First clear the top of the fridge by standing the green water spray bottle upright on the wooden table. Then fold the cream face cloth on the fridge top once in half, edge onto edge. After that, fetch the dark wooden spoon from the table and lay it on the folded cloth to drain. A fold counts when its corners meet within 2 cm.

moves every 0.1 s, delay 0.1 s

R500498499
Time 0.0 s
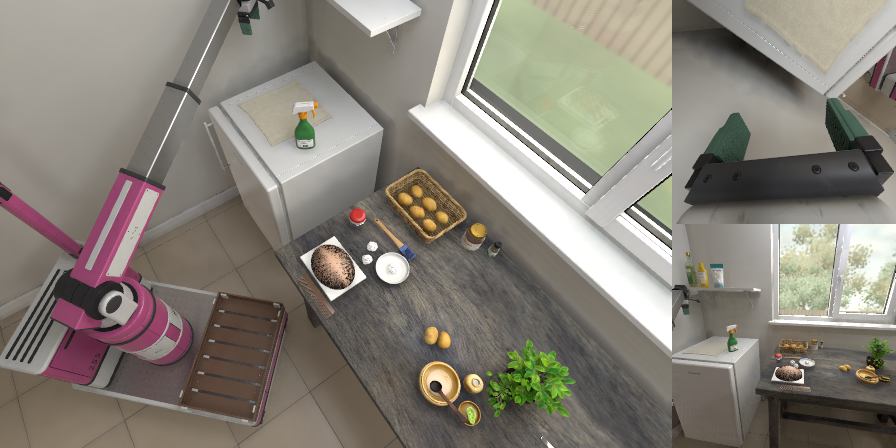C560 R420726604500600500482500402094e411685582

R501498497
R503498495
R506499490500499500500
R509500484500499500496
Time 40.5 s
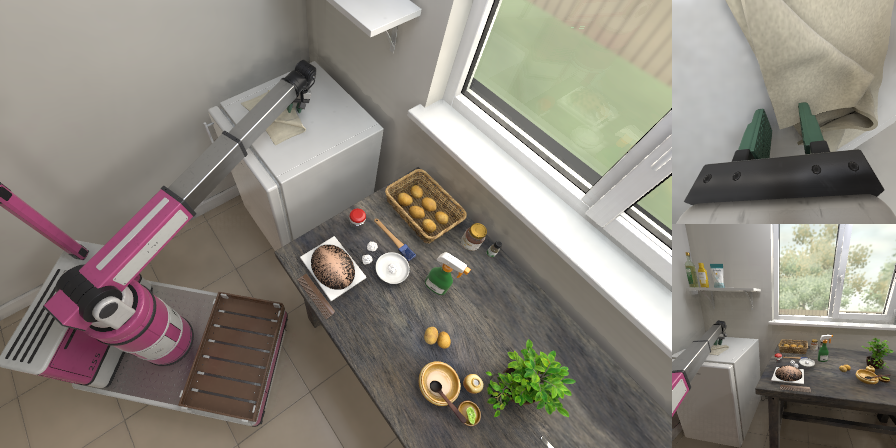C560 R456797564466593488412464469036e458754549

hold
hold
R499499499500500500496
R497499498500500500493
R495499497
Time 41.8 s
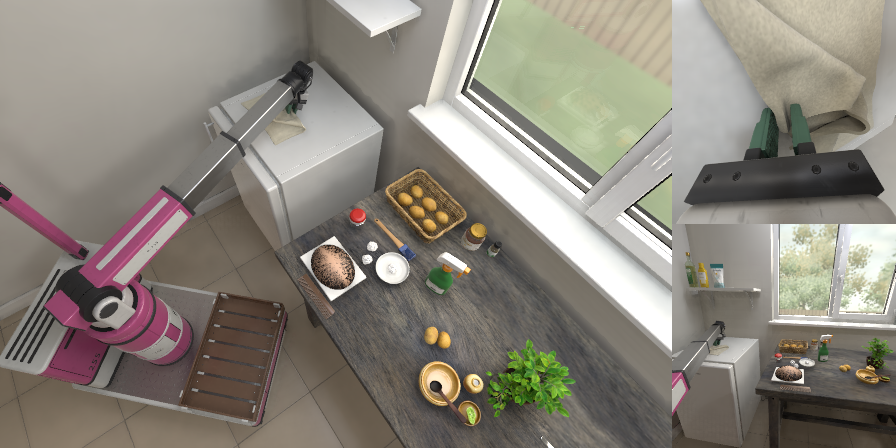C560 R453797563467593488412464469019e455754548

R501499500500500501496
R501500500
R501500500500500500496
R502499499500500500496
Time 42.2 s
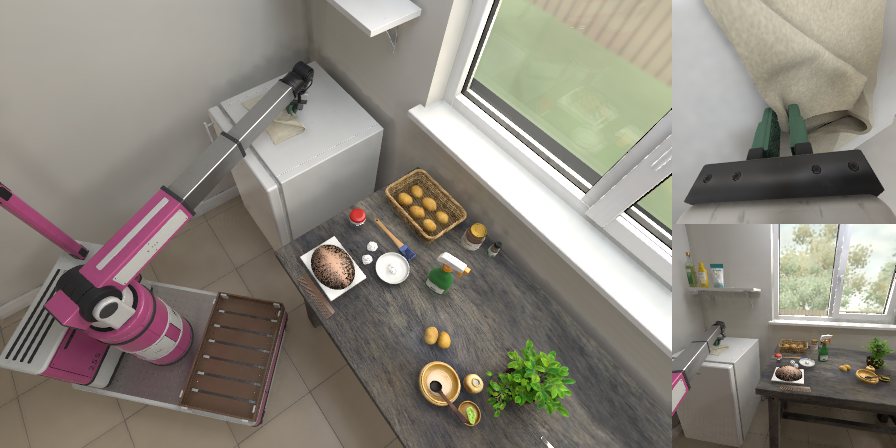C560 R453798563466593488412464469015e455755549

hold
R502498499500500500496
R501498500500500500497
hold
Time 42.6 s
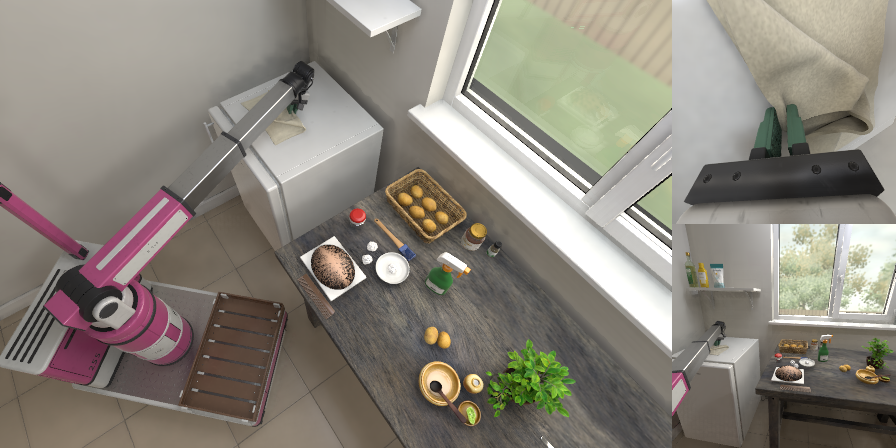C560 R454798563466593488412464469011e456755549

R501499499500500500497
hold
R500498499501500500497
R500498499
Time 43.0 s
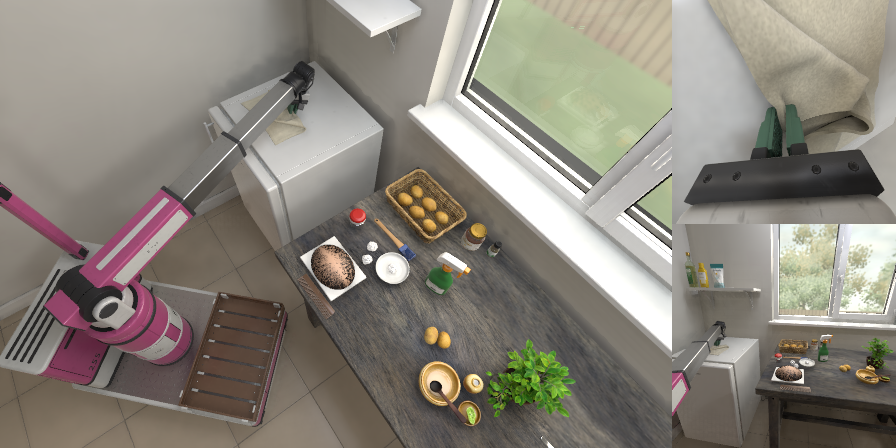C560 R454798563466593488412464469008e456755549

hold
hold
R500497499500500499500
R500496499
R500493499500499498500
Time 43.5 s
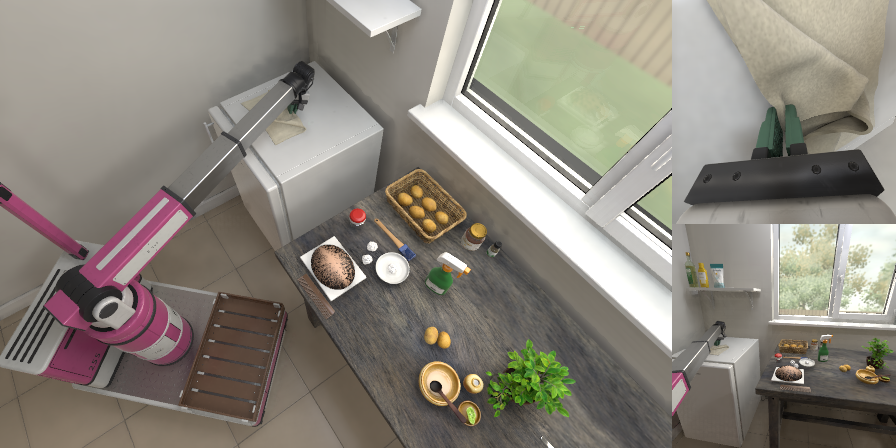C560 R454797563466593488412464469008e456754548

R501491498501499498500
R500489497501499497500
R500488496501498496500
R500487496502497496500
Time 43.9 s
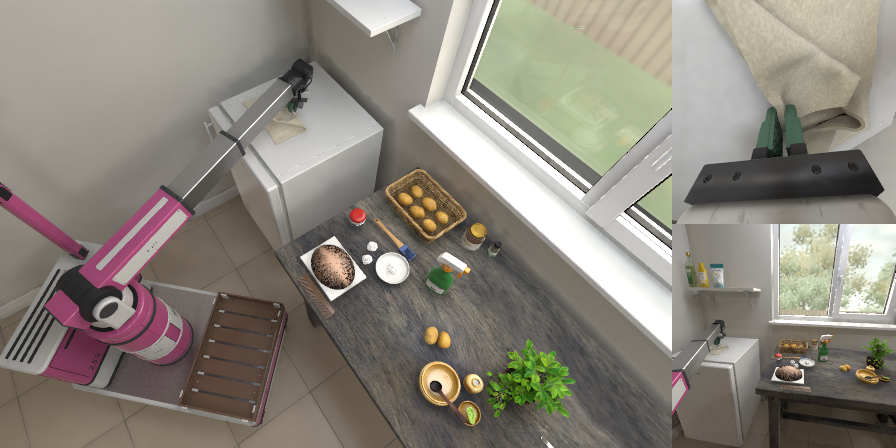C560 R454794563470595489411468467008e454750547

R500487495502496495500
R500488493502495495500
R499488493503494495500
R500489492503494495500
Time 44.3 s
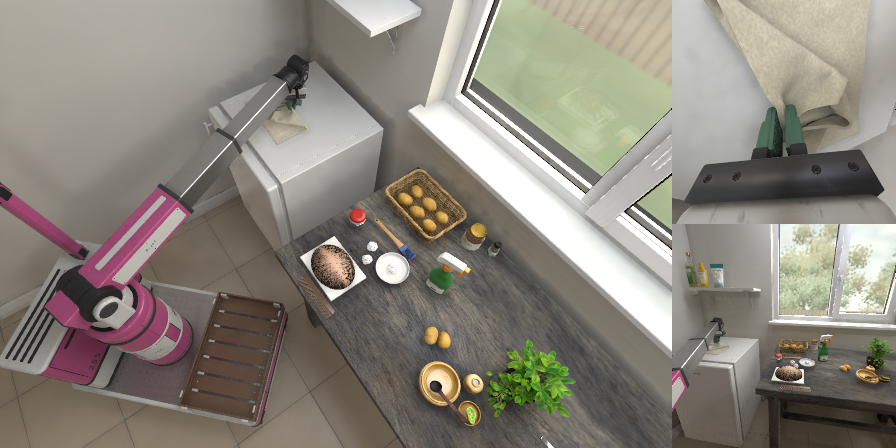C560 R454790561477597490411474462008e451746545

R499490492503494495500
R500491493502494495500
R499492493502494496500
R500495494502496497500
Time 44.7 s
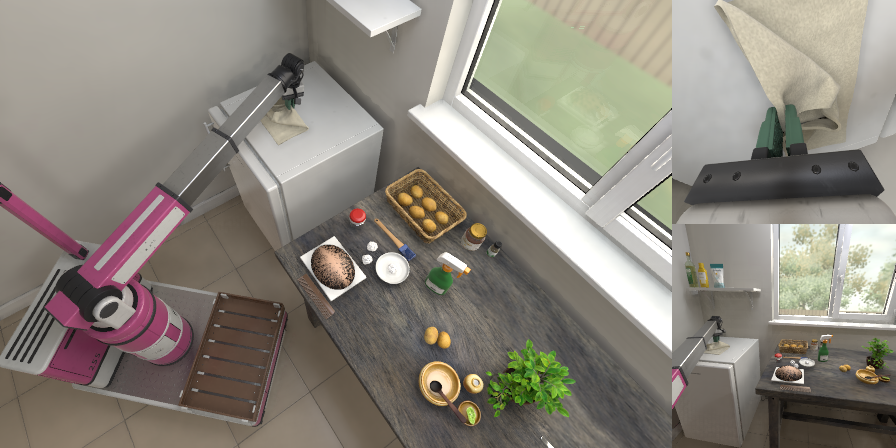C560 R454786558486599492414484451008e446741541

R500497496501498498500
hold
R500498499
hold
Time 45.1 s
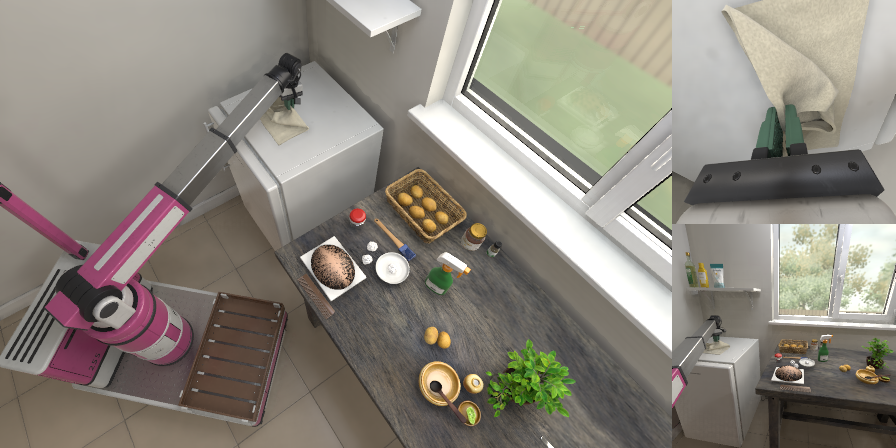C560 R453785557488599493415486449008e445741540

hold
R501499500500500501500
R501500501500501501500
R502502503499503502500
R503503505499504503500
R505504506498504503500
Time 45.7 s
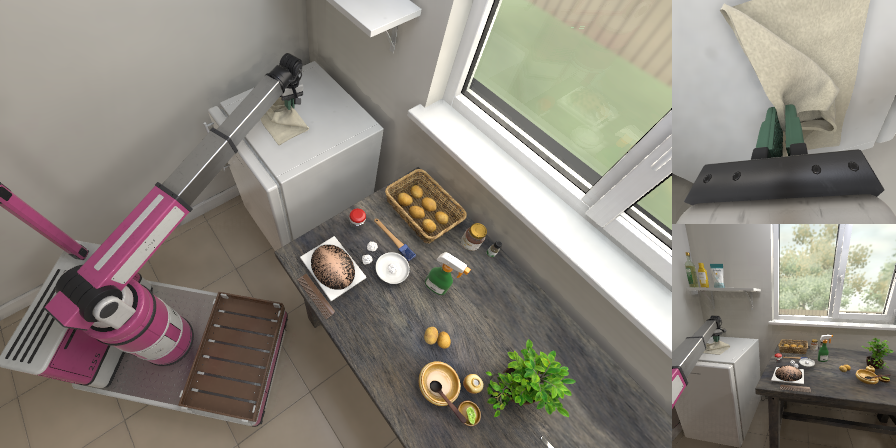C560 R454786558486599492415484451008e446742541

R505506506498505503500
R504507506498505504500
R503507505498504504500
R503508505499504503500
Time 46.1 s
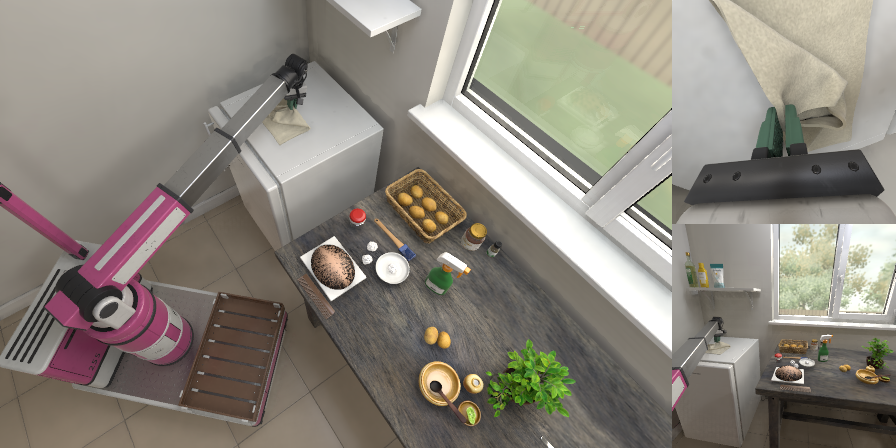C560 R456789561480598490412478457008e451745545

R504508504499504503500
R504508504499503503500
R503508503499503503500
R502507502499502503500
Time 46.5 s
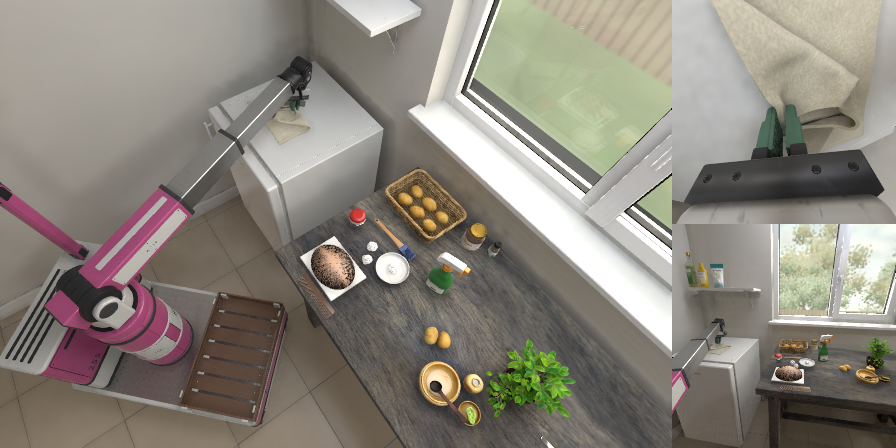C560 R457793563475596490411473462008e455749548

R502506502499501503500
R502505501
R501503500500501500500
R500501499500501500500
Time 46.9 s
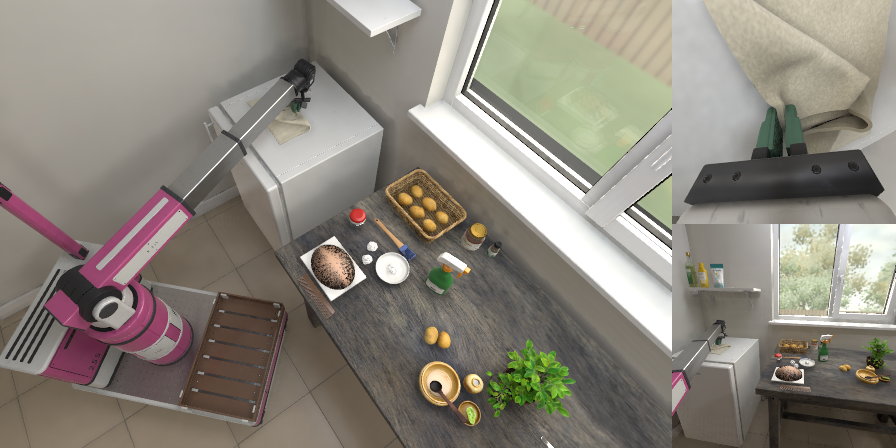C560 R458797564471595489412469465008e457753549

R500499499
hold
hold
R499498499500500500507
R497497498500500500514
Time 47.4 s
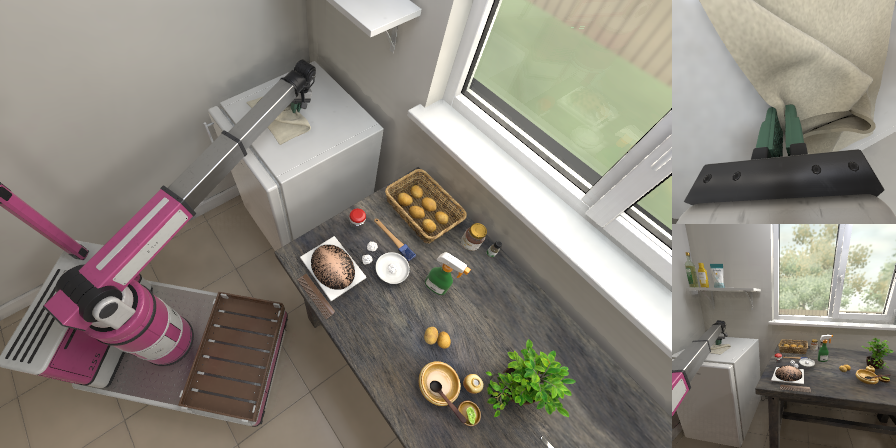C560 R458797564471595489411469465008e457753549

R497497498
R497497498500500500506
R497497498
R497497497
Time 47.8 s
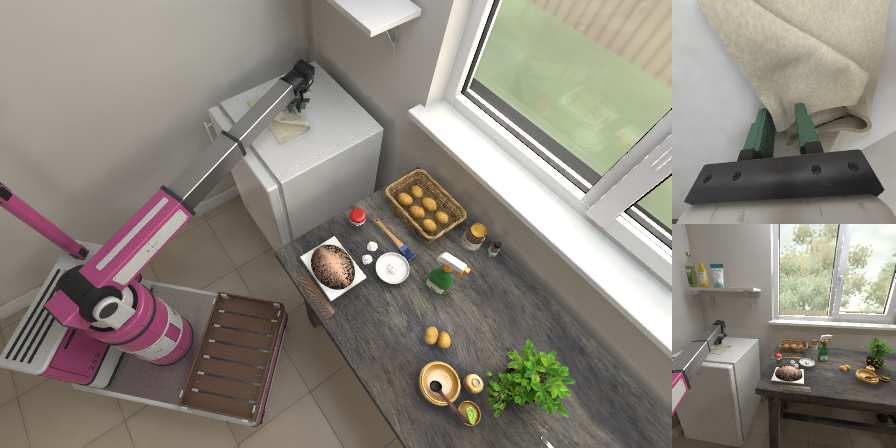C560 R456797564471595488411469466028e456753549

R498498498
hold
hold
hold
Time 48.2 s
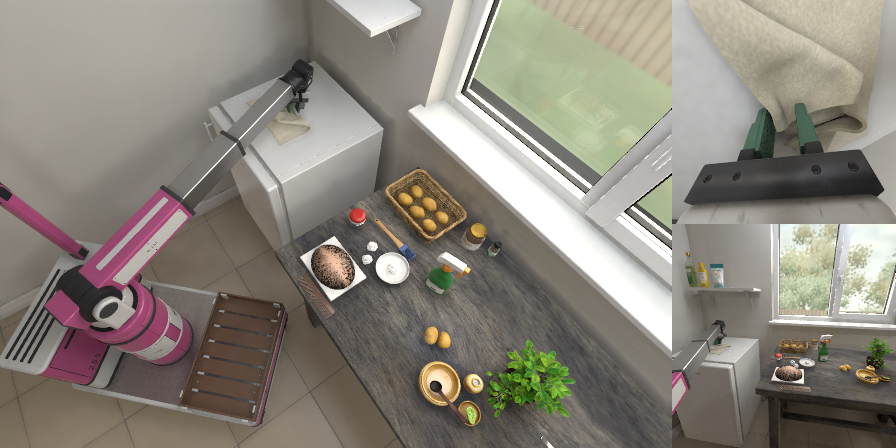C560 R456797563471595488411469466028e455753548

R502497500500500500505
R503496500
R503493500501500500500
R502489500501500499500
R502486500501500498500
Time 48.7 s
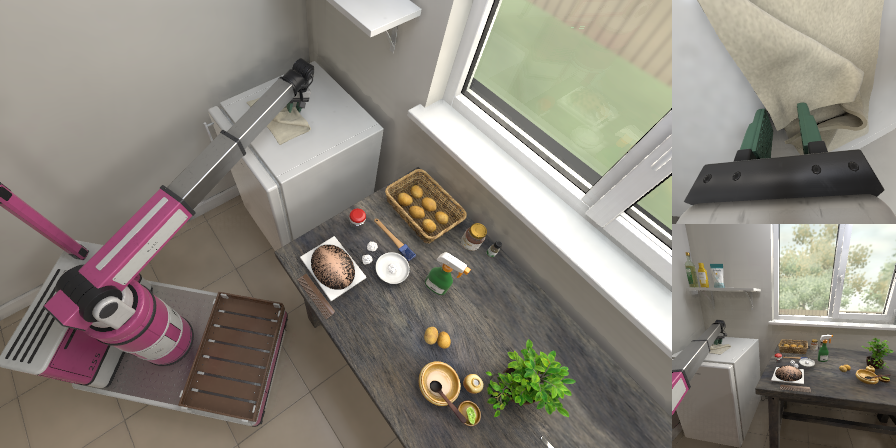C560 R457795564471595489411469465033e456752549

R501484500501500498503
R500483501501501498500
R499484503501502498500
R499486506501503498500
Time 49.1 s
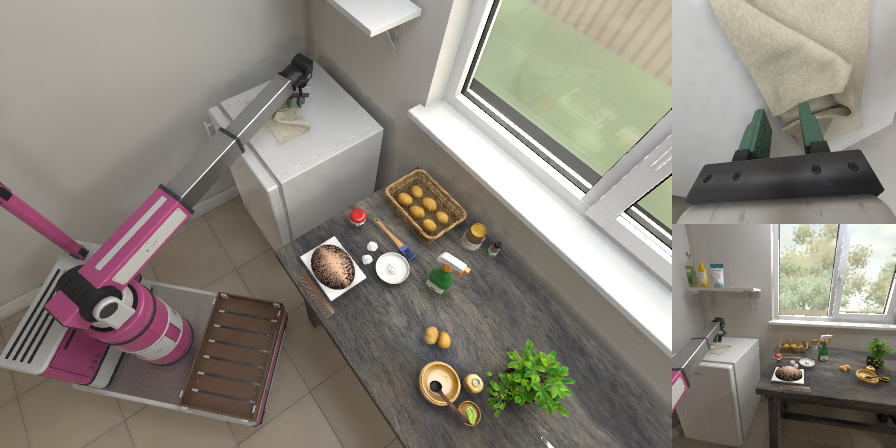C560 R457789564474596490410472466036e455746548

R498488509500505498500
R497489511500507499500
R496490512501507499500
R497492511501506499500
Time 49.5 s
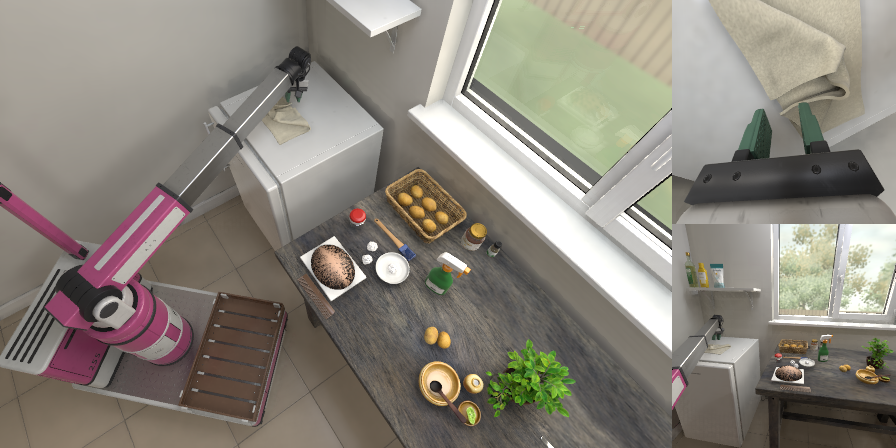C560 R456784569476597493407475473036e453740552

R497494509500506500500
R498496507500504500500
R499497504500502500500
hold
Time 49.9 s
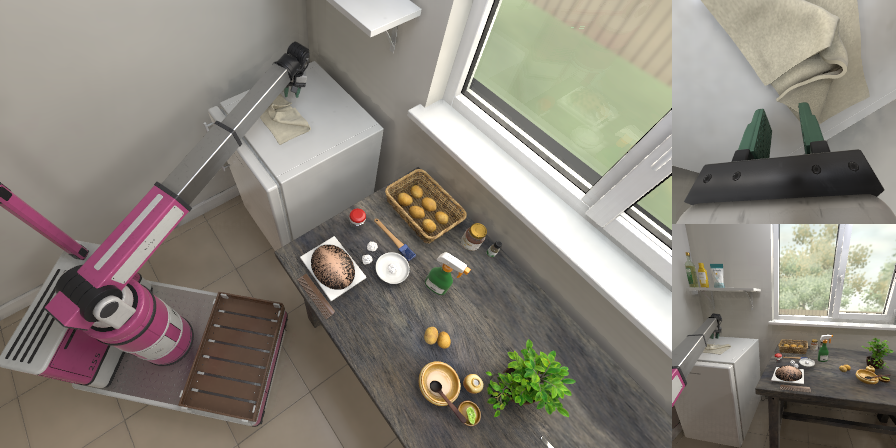C560 R455783573476597495405476480036e452739555

hold
R500498499
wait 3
R500498498501499500500
R500498498501497499500
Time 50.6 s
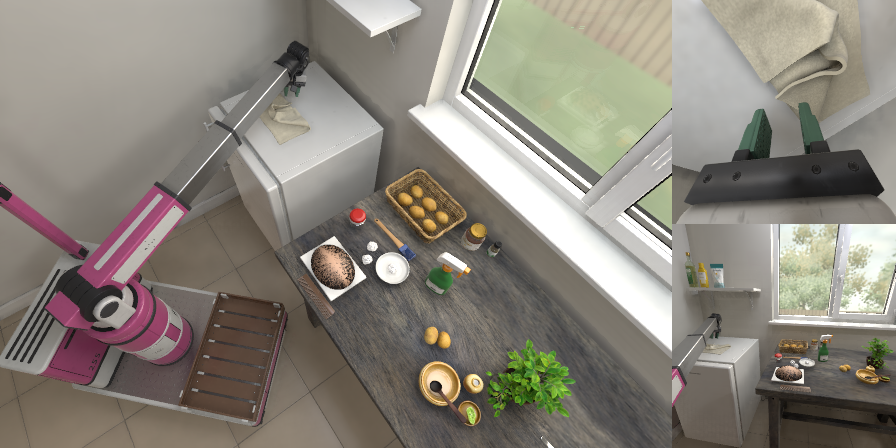C560 R454782573476597495405476480036e452739555

R500499498502495499500
R500499498502492499500
R500498497503491500500
R500498497503489499500
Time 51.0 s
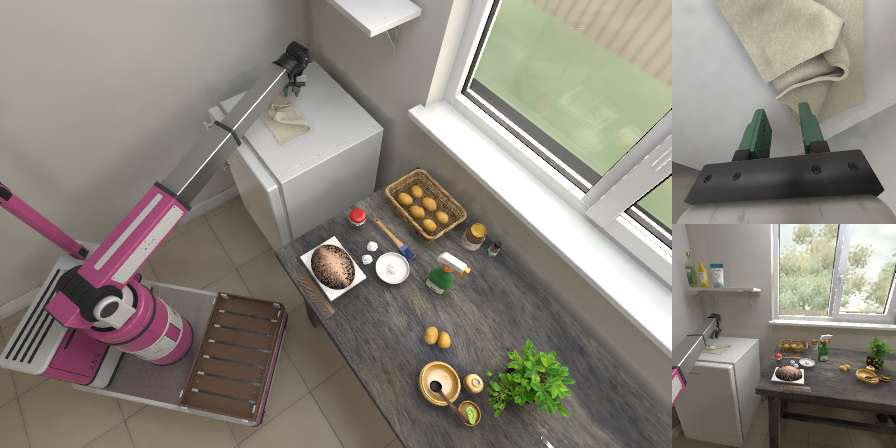C560 R454782573478597496408477469036e451739554

R500498496504487499500
R499498496504486499500
R500499497504485499500
R500499498505484498500
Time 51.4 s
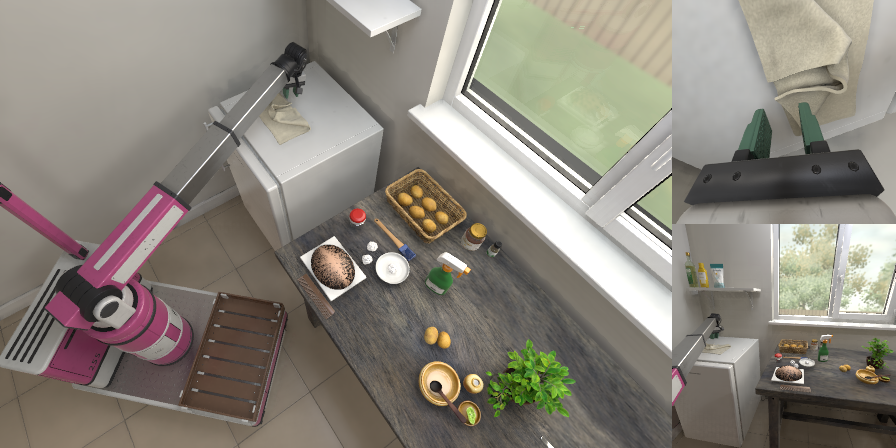C560 R454782571480598497414481452036e450738552

R500498497505484498500
R500498496505484499500
R500499497505484499500
R500499497506484498500
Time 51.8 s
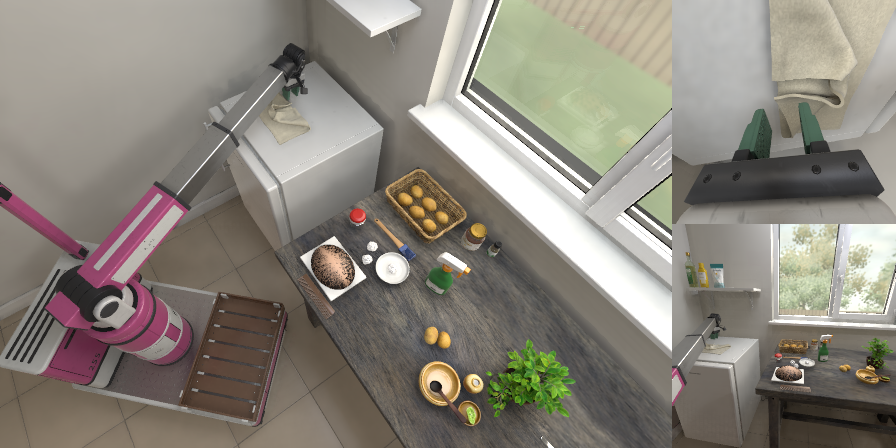C560 R454782571482598500429487431036e449738550

R500499497506485498503
R500499497505485499500
R500498498505484499496
R500498498506484499500
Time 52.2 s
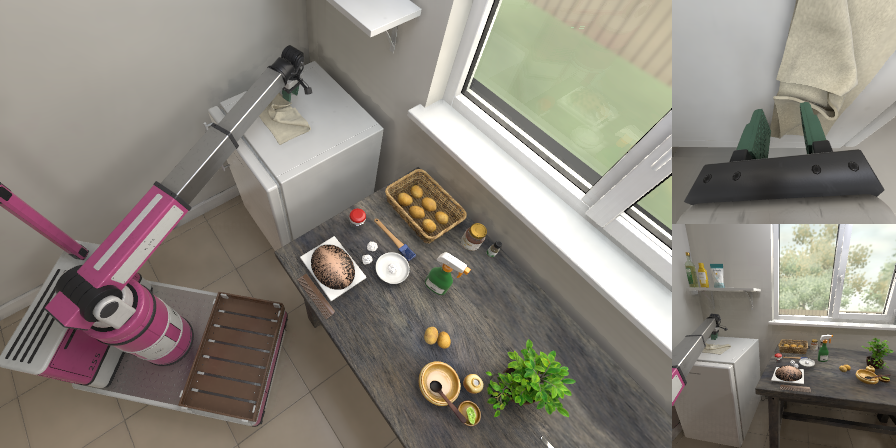C560 R454783570484599504447495415039e447739548

R500499498506485498500
R500499498506485498500
R500498498506485499500
R500498498507485499500
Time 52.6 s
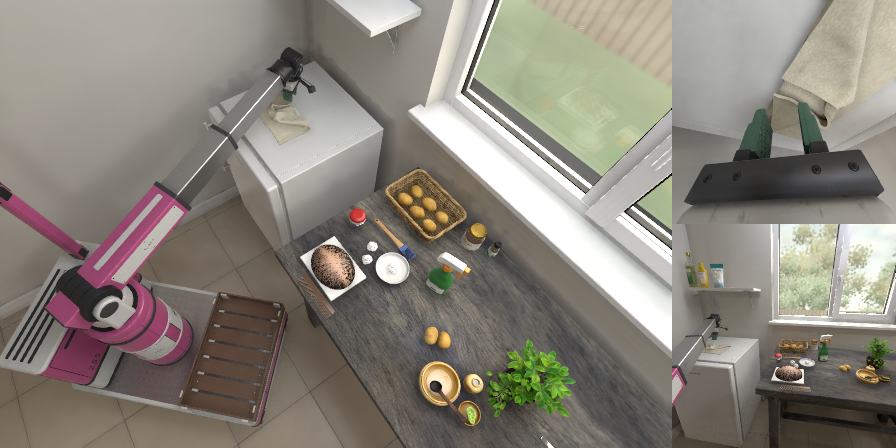C560 R454783569485598510471505404034e447739544

R499499497507484498500
R499499497507484498500
R500499498507485499500
R500499499507485499500
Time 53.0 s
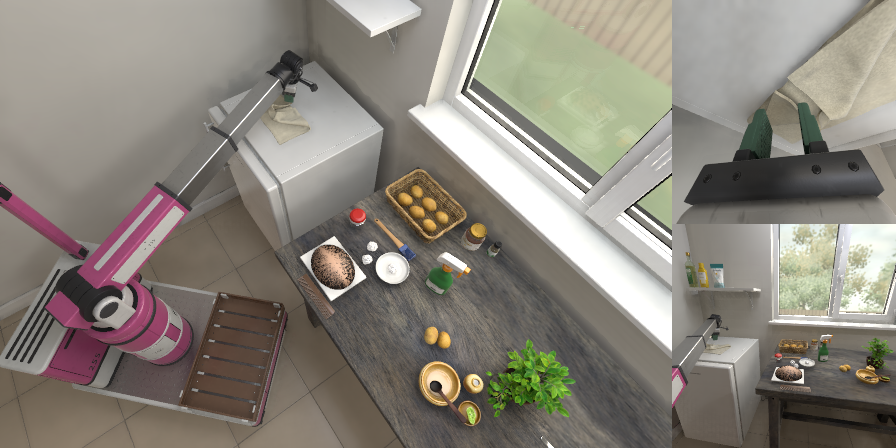C560 R453783569485598516492515401034e446739541

R499499499507485499500
R499499498508486499500
R499498498508486499503
R499499499508486499500
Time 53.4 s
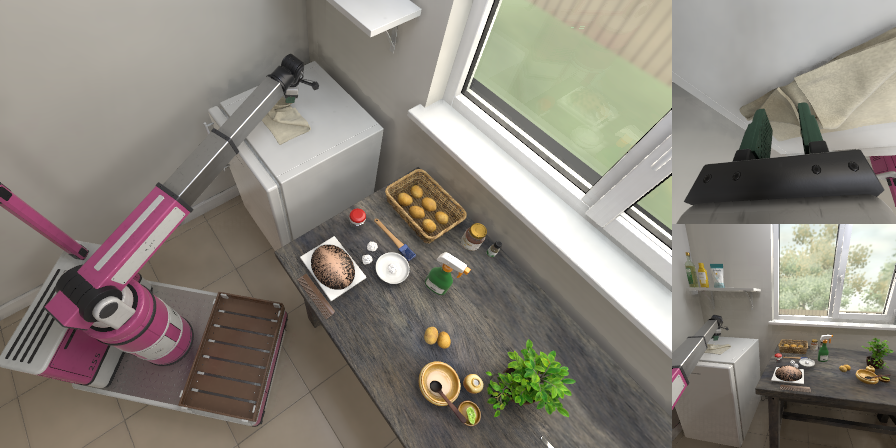C560 R453783568482595524517527405034e447741537

R499499500509486499500
R499499499509486499496
R499499499510487500495
R499500499511488500500
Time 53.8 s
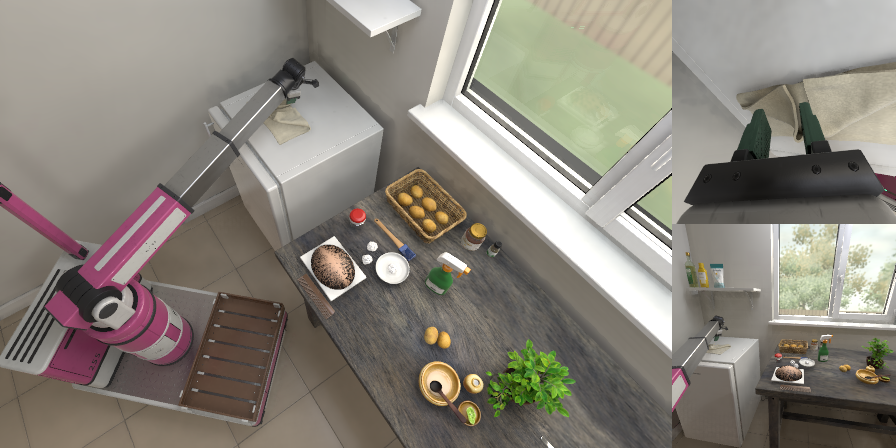C560 R452783569478592531534537414032e448742534

R498500500511489501500
R497501500512491502500
R498502501513494503500
R498506502512497504500
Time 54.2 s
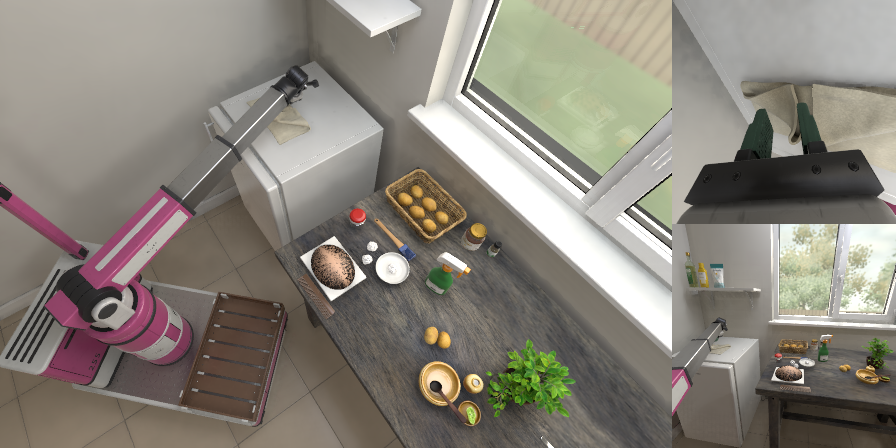C560 R451785569469584545546554430032e451747527

R498511502509499505500
R499512501506500504500
R500510501504500503500
R499508501
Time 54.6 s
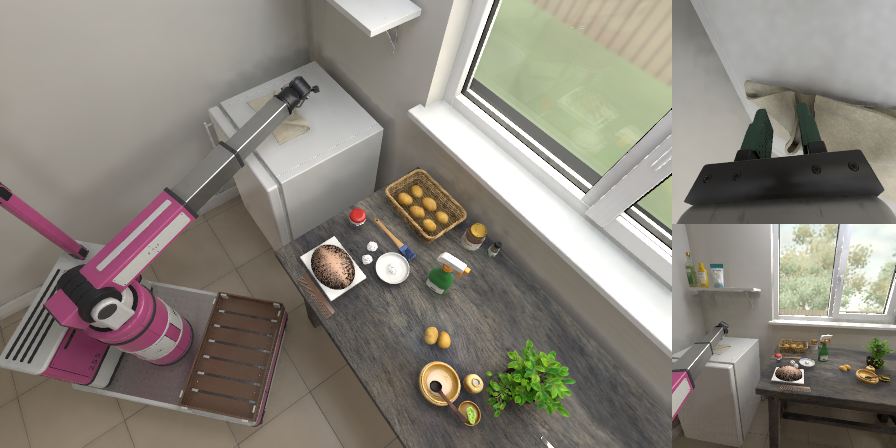C560 R451789570465577552543563436032e452754525

R499507502
R499506501
R499504500
R500502499
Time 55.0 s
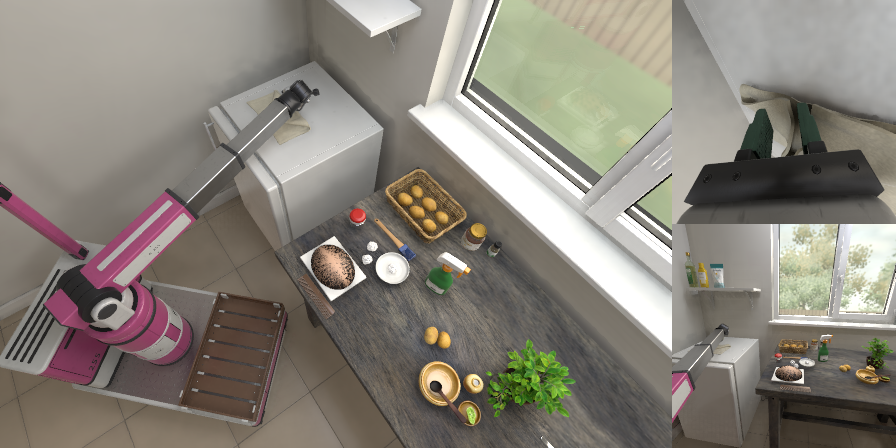C560 R450793571464577553543564436032e452758525

R500500499
hold
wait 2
R499500501500500500495
R498501502
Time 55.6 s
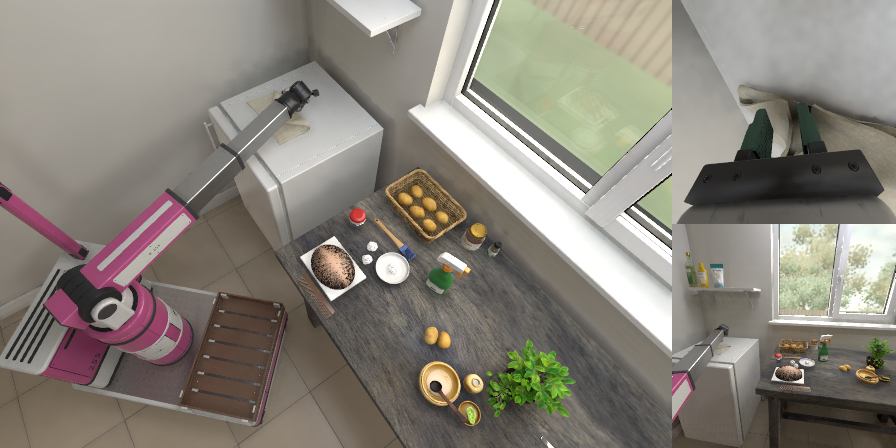C560 R450794571464577553543564436032e452759526

R498501502500500500496
R498500502
R498500503501500500496
R497499504
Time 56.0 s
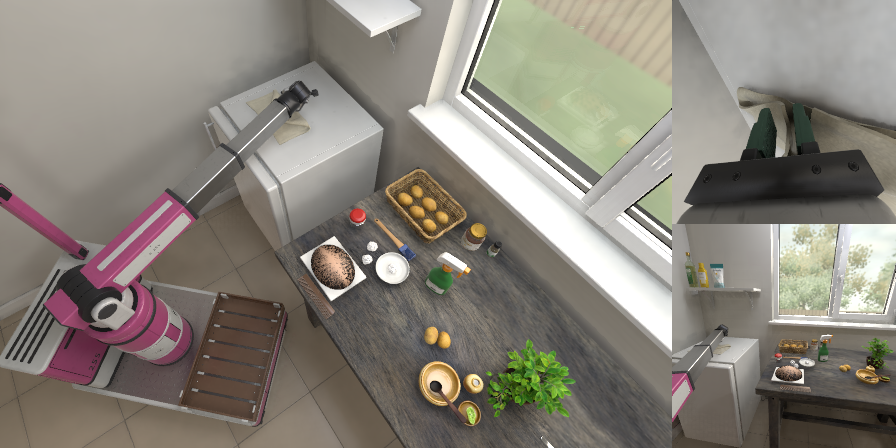C560 R449795572464577553543564436024e451760527

R497498504500500500500
R497498504
R498498502
hold
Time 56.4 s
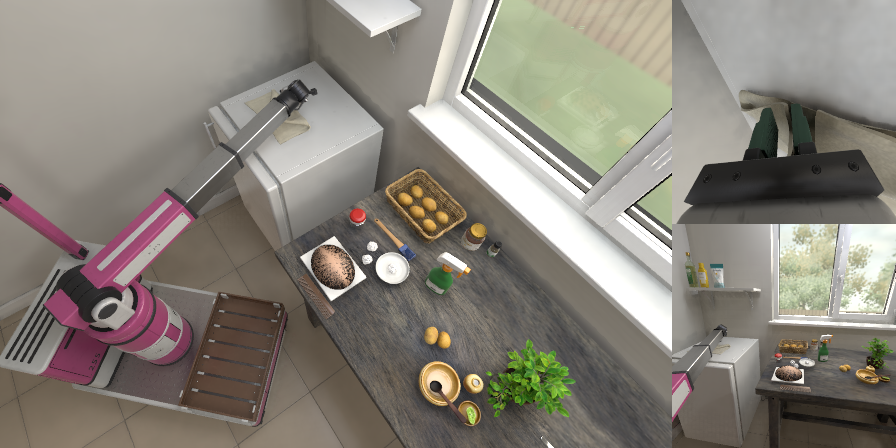C560 R448795574464577553543564436020e450760529

hold
R499496500
R499495501
R498496502
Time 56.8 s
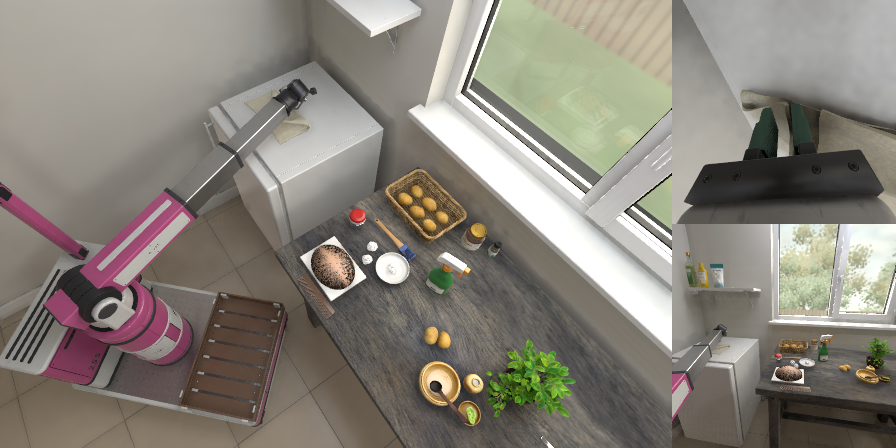C560 R447794575464577553543564436020e450759529

R497497503
R497497504
R497498504
hold
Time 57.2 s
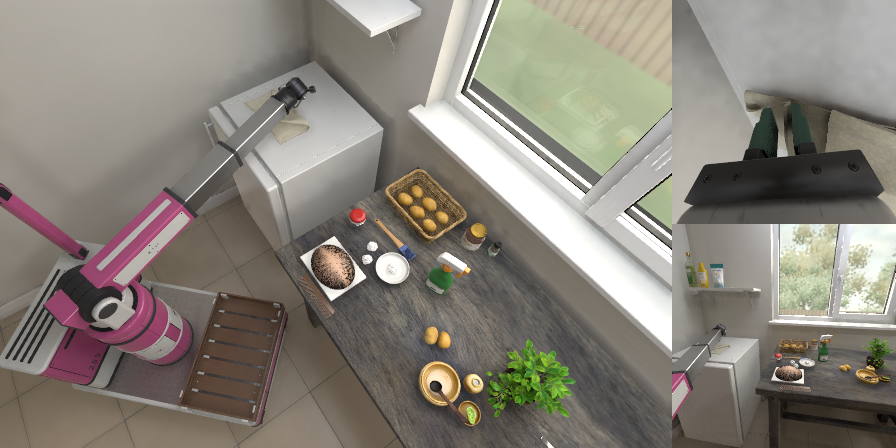C560 R446794577464577553543564436020e449759531

hold
hold
R500499500500500500496
hold
R499500501500500500496
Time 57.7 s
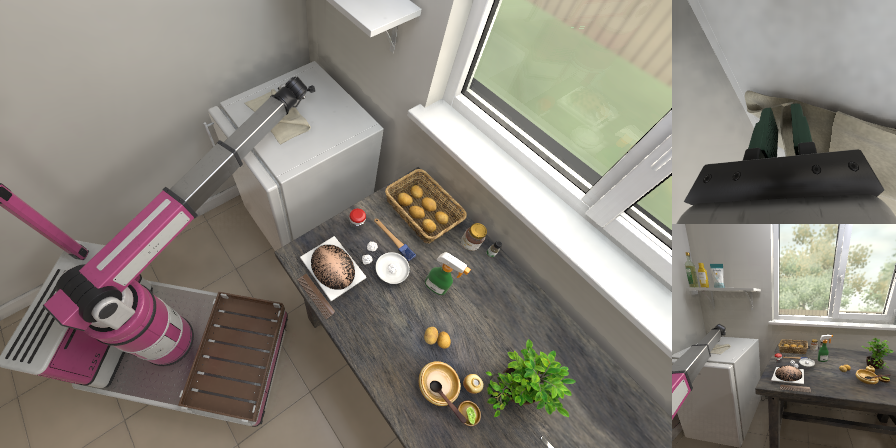C560 R446794577464577553543564436020e448759531

R499500501
R500500500500500500496
hold
R500499499500500500497
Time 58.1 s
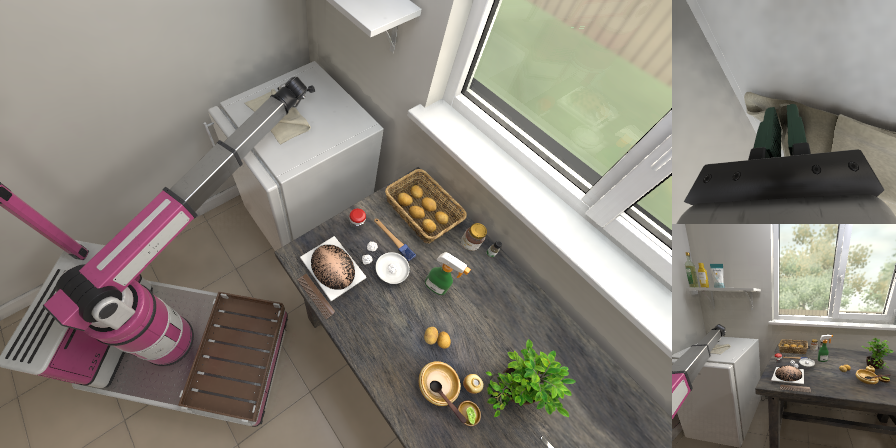C560 R446795578464577553543564436012e448759532

hold
R500498499501500500497
hold
R500498499500500500500
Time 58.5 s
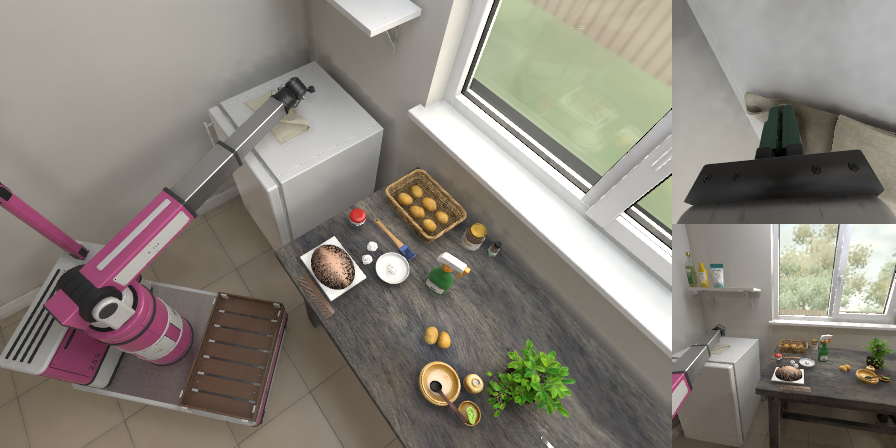C560 R445795578464576553543564437003e448760532

hold
R500499499500500500497
hold
hold
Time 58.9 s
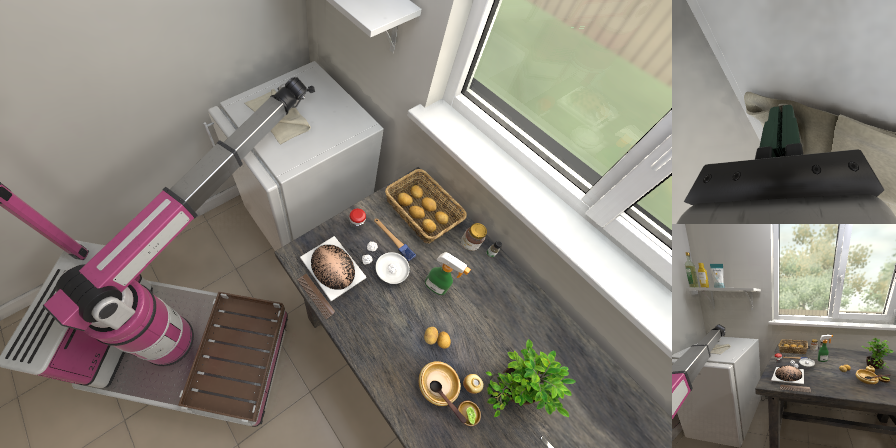C560 R445795578464577553543564437002e448760532

R501498499500500500505
hold
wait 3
R500497499
R500496499499500500500
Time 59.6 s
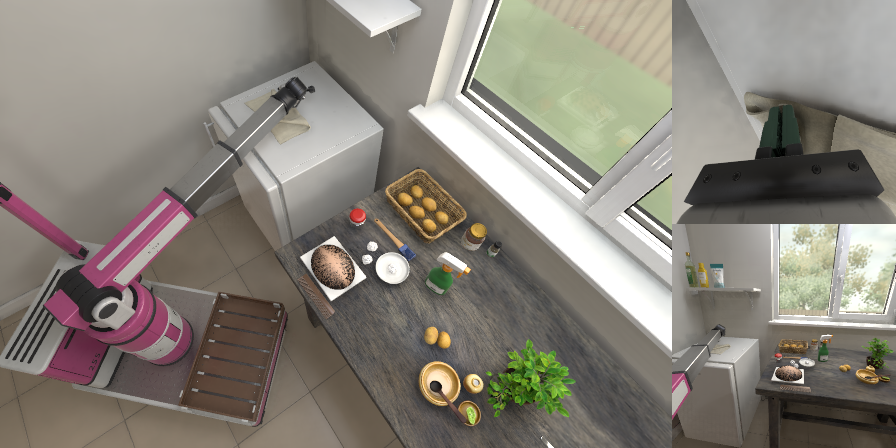C560 R446795578464577553543564436002e448759532

R499495500498499499500
R499493500497498498500
R499491499496498497500
R498489499495497496500
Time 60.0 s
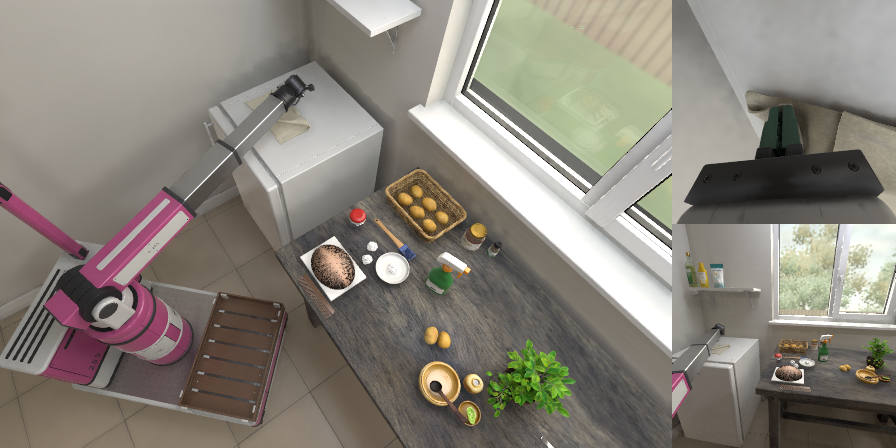C560 R445793578464579551545562435002e448757533

R496488500494496495500
R495487500493494495500
R494486499493493494500
R492486499492492493500
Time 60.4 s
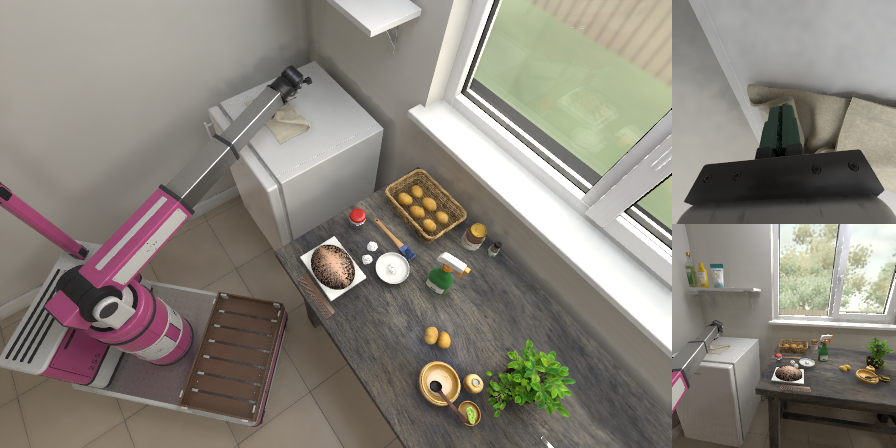C560 R443788578468586540554551433002e444748539

R491487499492491493500
R492488499492490493500
R491489498493489493500
R491489498494489493500
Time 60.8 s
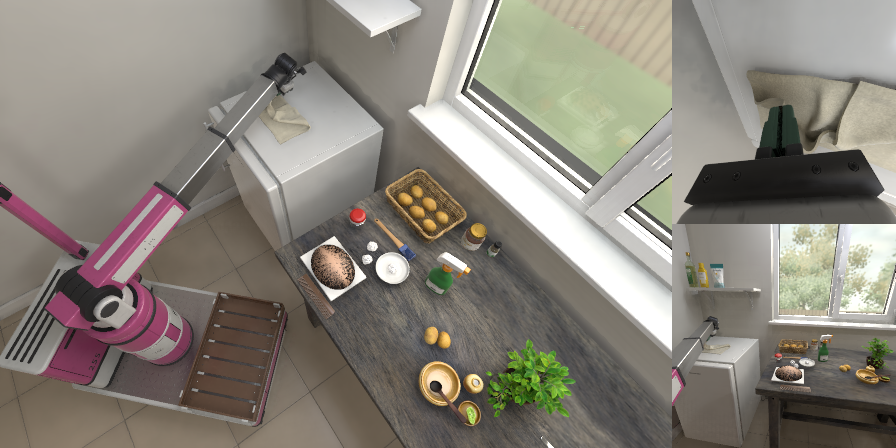C560 R440783578473593525568537437002e438741546

R491490498494489493500
R491492499494489493500
R490493500495489493500
R491493499495489493500
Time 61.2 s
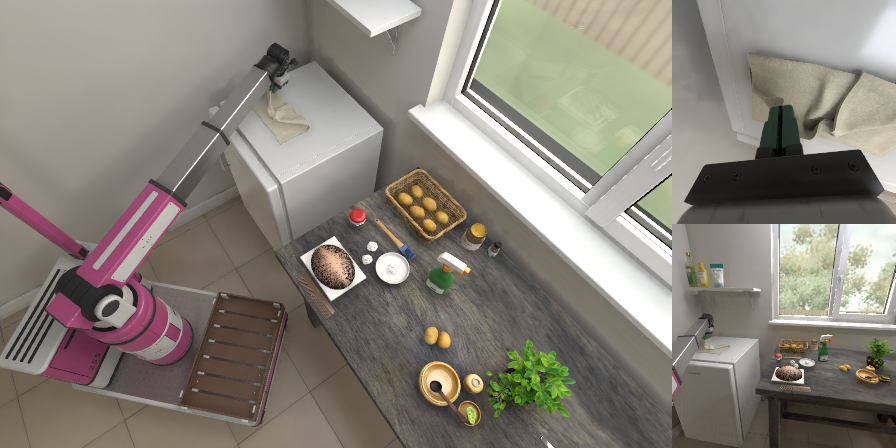C560 R435780578480597512581524447002e431737551

R491494499496489492500
R491495500497489492500
R490496500497489491500
R491497500497490491500
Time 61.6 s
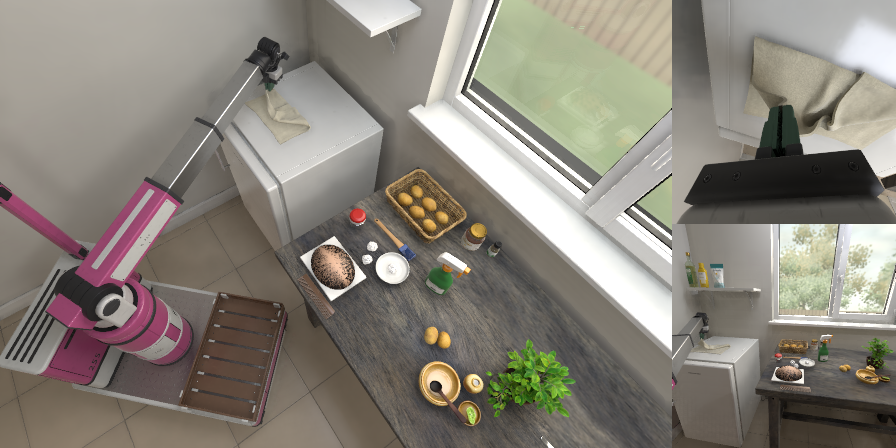C560 R431778578490599504591511460002e423734555

R490498499498490491500
R490499499499489491500
R490499498499489490500
R489499499498490491500
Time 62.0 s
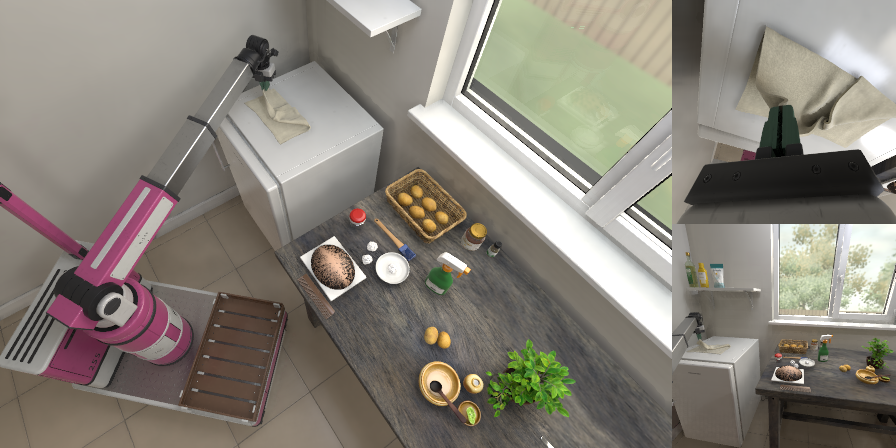C560 R427778578504600501597496475002e413734555

R489499498498489491500
R490500498499489491500
R489500498499489491500
R489501498499490492500
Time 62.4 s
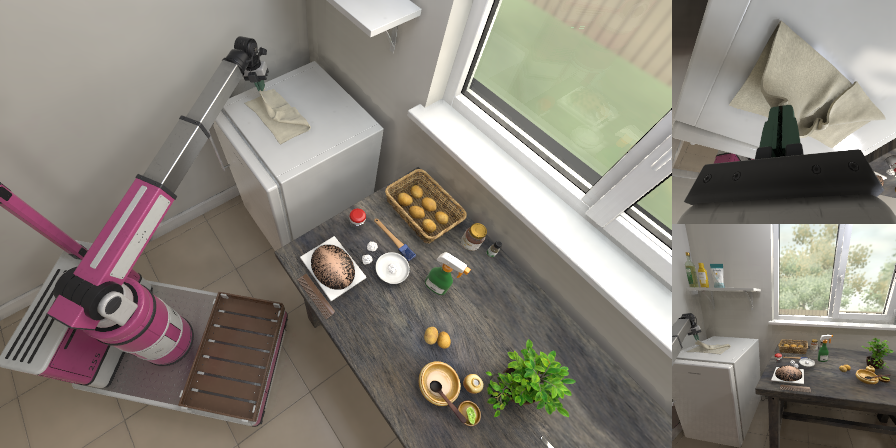C560 R422779578518598500598483491002e402736555

R491501498499491493500
R492501498500492494500
R493501499500493495500
R494501499500495496500
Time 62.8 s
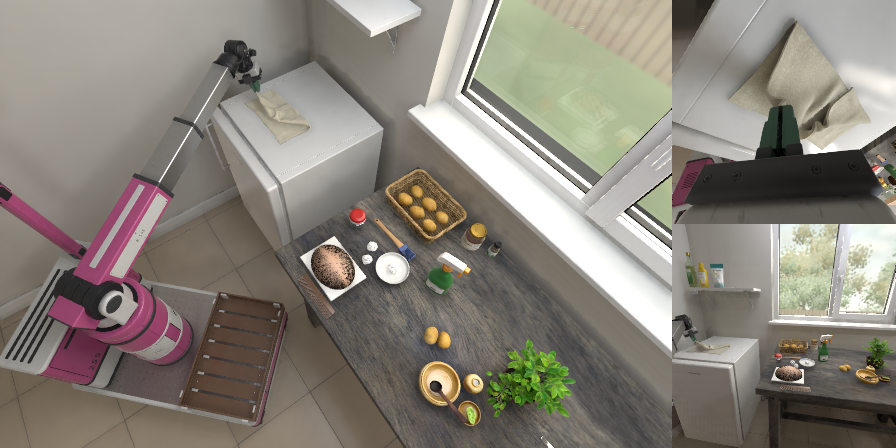C560 R418780577527596502596473505002e394738553

R496500499500497497500
R498498498500498499500
R500498499500499500500
hold
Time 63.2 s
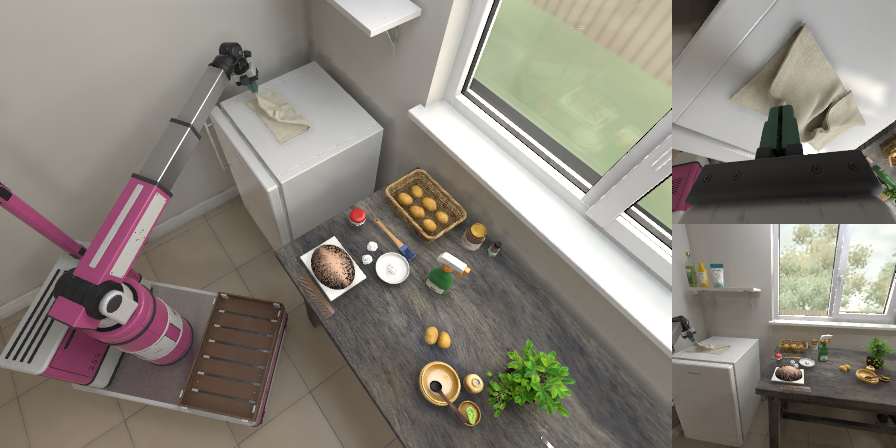C560 R416781577531595503595469509002e392739553

hold
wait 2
R499498499500499499500
R499499499500498499500
R498500498500496498500
